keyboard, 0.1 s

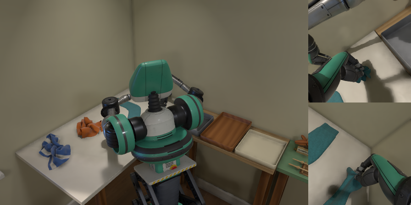R -28 1006 1853, 0 100 0, -69 0 72, 0, tips 16 34 124, 22 48 125, 7 48 124, -12 47 122, -28 49 109. L 64 1006 1624, 0 100 0, -50 0 -87, 0, tips 14 -39 124, 22 -52 126, 1 -50 125, -12 -47 122, -28 -49 109. Base. Camera 1072, 0 51 86, 100 0 0

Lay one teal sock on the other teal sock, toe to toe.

R> a10 r4 s5 L> a9 r4 s1
